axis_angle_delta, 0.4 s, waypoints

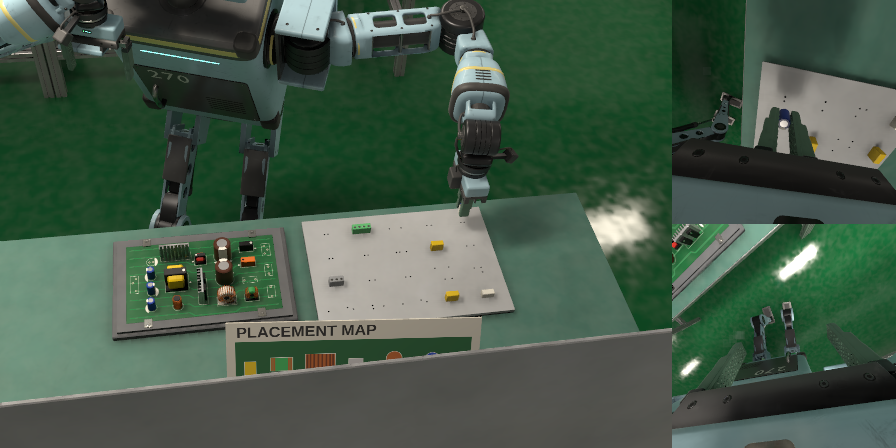R 269 -129 1149, 0 0 -100, 0 -100 0, 110. L 247 641 914, 0 0 -100, 95 31 0, 14. Base. Camera 1500 529 2267, -64 -8 -76, -19 98 6

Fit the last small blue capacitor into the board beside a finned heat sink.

right position: 0.0 0.0 0.0
left position: 3.8 -8.4 4.7; rotation: -0.01 0.00 -1.00 24.2; gripper: 0.0
base: 0.0 0.0 0.0
